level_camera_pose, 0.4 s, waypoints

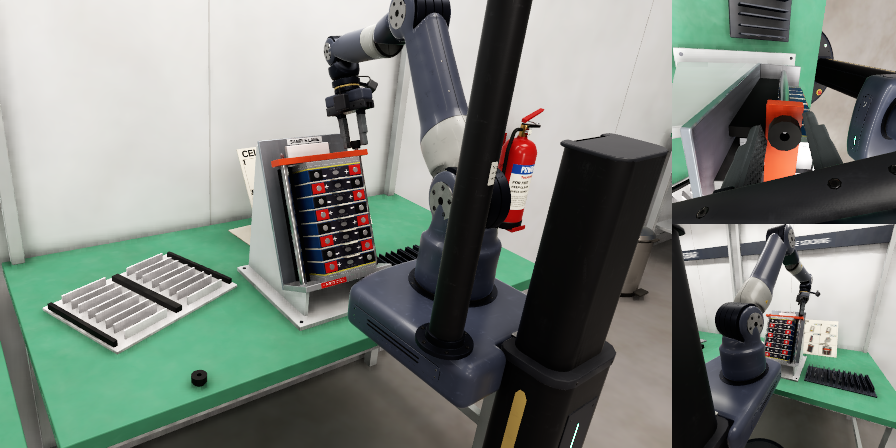R 77 348 1322, 24 91 -34, 79 -38 -48, 38. Base. Camera 704, 3 40 92, 100 -8 0
R519587581524591466579462452038 B500500500

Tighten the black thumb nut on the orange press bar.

R519587581524591466594488533038
